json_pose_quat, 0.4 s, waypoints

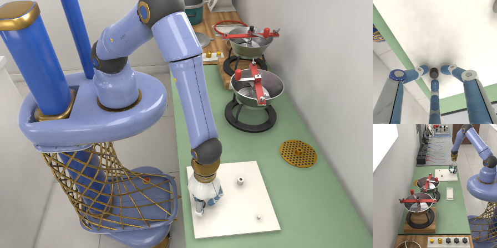R 317 -366 24, 0 -2 -100, 60 -80 2, 30, tips 0 -24 146, 19 11 146, -19 11 146. Base. Camera 234 -757 755, 6 71 -70, 100 -9 -1
{"arm": {"position": [0.317, -0.366, 0.024], "rotation": [0.009, 0.948, 0.318, -0.001], "gripper": 0.030, "thumb": [0.000, -0.024, 0.146], "index": [0.019, 0.011, 0.146], "middle": [-0.019, 0.011, 0.146]}, "base": [0.000, 0.000, 0.000]}

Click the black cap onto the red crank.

{"arm": {"gripper": 0.017, "thumb": [0.000, -0.016, 0.147], "index": [0.014, 0.007, 0.147], "middle": [-0.014, 0.007, 0.147]}}
